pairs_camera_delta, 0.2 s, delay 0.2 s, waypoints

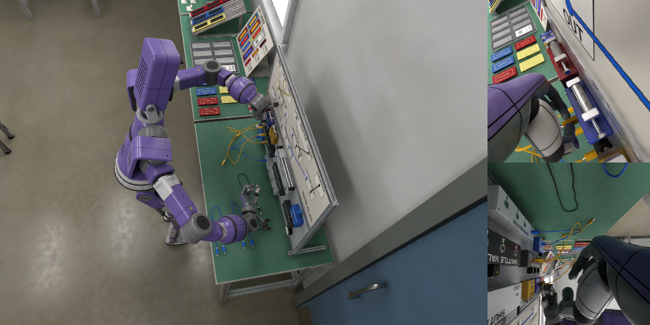R 59 99 1523, 40 -91 13, -49 -9 87, 6, tips 18 32 106, 18 62 107, 6 44 74, -10 41 66. L 106 -205 1689, 20 73 65, 18 63 -76, 1, tips 18 -34 107, 19 -57 108, 7 -45 63, -10 -43 55. Base. Camera 1576, 8 -52 -85

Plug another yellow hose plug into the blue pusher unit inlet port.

R: position x=+0 y=+0 z=+1 rotation rx=-0.1 ry=+0.2 rz=-0.5 grip=+1 thumb thumb_x=+0 thumb_y=-1 thumb_z=+0 index index_x=+1 index_y=+1 index_z=+0 middle middle_x=+0 middle_y=+0 middle_z=+1 ring ring_x=+0 ring_y=+0 ring_z=+0 | L: position x=+0 y=+1 z=+0 rotation rx=+0.0 ry=-0.2 rz=+0.2 grip=+11 thumb thumb_x=+0 thumb_y=+7 thumb_z=+0 index index_x=-1 index_y=-9 index_z=-1 middle middle_x=+0 middle_y=+1 middle_z=+6 ring ring_x=+0 ring_y=+1 ring_z=+5 | base forward=+0 left=+0 turn_left=+0.0
